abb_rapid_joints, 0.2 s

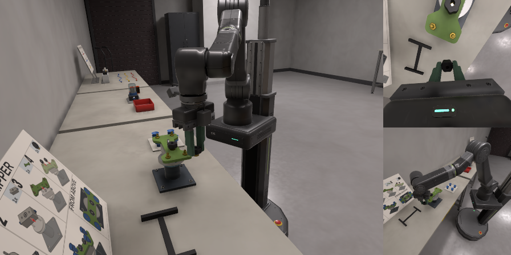R joints -28 50 53 0 77 -60, 654 242 1029, 0 0 -100, -100 4 0, 27. Torso joints 487. Base. Camera 1111 656 1323, -69 -64 -35, -67 74 -5
MoveAbsJ [-28.0,49.7,53.2,0.1,77.0,-60.0], vmax, fine, tool0;
g_MoveTo 26.7;
Set_torso [487.0];
Set_base [0.0,0.0,0.0];

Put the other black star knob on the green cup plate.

MoveAbsJ [-25.6,45.4,58.6,0.1,76.0,-84.3], vmax, fine, tool0;
g_MoveTo 13.8;
Set_base [-0.1,0.1,0.0];
